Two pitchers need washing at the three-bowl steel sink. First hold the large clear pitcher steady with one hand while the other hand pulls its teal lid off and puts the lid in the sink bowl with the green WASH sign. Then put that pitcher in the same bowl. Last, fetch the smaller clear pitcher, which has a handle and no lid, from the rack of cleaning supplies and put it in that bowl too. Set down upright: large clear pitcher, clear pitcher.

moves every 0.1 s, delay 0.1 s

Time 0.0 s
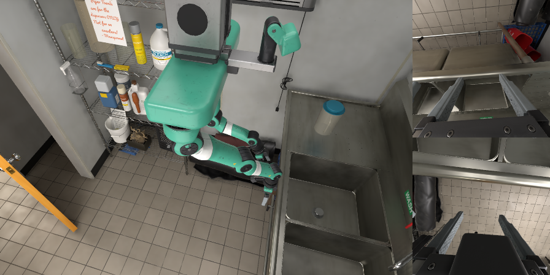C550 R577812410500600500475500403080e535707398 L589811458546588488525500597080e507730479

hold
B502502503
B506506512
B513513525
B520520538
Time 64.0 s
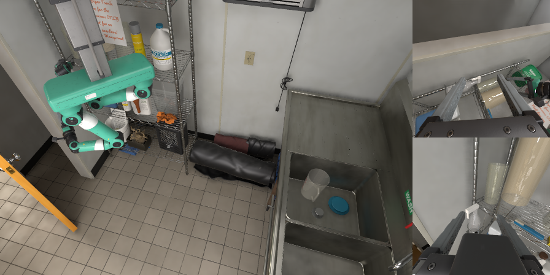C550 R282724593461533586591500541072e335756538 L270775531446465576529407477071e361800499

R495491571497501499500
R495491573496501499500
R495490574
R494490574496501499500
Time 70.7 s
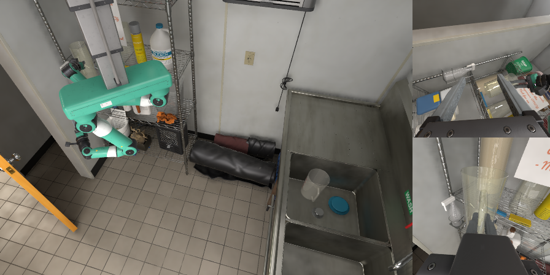C550 R314721584482540590598500520014e358743527 L298775521451465580527407475071e384800485

B435467479
B433466478
B432466478
B432466477
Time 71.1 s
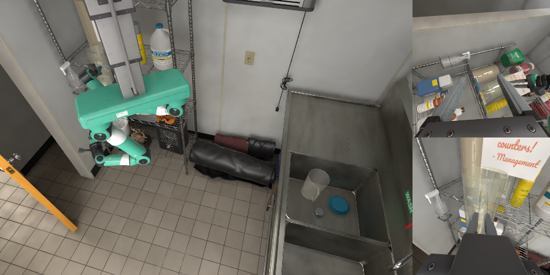C550 R343721571487540591599500514014e383743512 L323775510456465582526407474071e407800469

B433466478
B435467479
B438469480
B442471481
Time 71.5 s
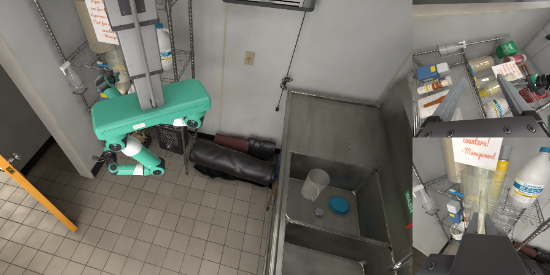C550 R369721559492540591600500509014e408743495 L346775498460465585524407472071e430800451

B448474482
B454476485
B460480487
B467483489
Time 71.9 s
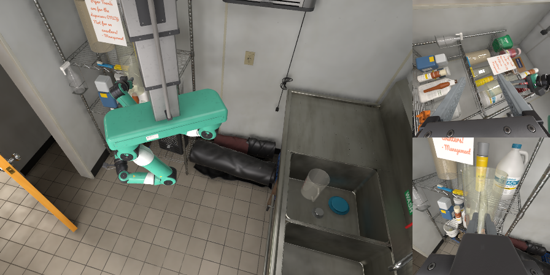C550 R394721545497540591600500503014e428743481 L367775486465465587523407471071e447800435

B475487491
B483491494
B491495497
B496496497
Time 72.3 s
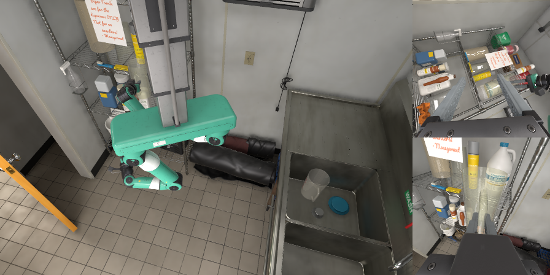C550 R403721539499540592600500501014e438743473 L375775481467465587522407471071e456800427

B497491493
B494483486
B491473478
B487464471
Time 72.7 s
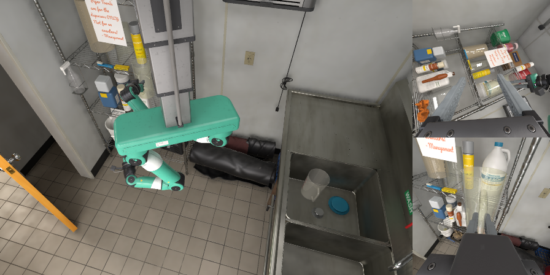C550 R410721540501540592600500498014e442743473 L381775482469465588521407470071e459800426

B484456465
B481449459
B478443454
B476438449
